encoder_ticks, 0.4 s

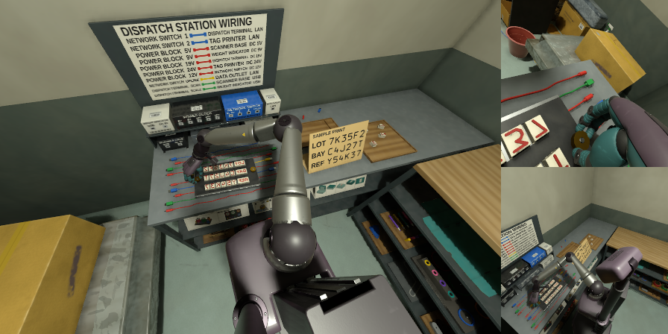R joints 22 81 69 84 139 -52 110, 503 250 40, 0 0 -100, -34 94 0, 19, tips 14 29 124, 25 63 125, 5 62 124, -10 41 62, -21 40 56. Torso joints 758. Base. Camera 11 131 772, 53 -18 -83, -32 -95 0
2301,2968,2829,3006,3627,1462,3295,19,14,29,124,25,63,125,5,62,124,-10,41,62,-21,40,56,758,0,0,2048

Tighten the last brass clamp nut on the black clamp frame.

2319,2943,2806,3055,3622,1553,3386,5,19,62,110,21,46,119,5,49,118,-10,41,57,-21,40,53,758,0,0,2048
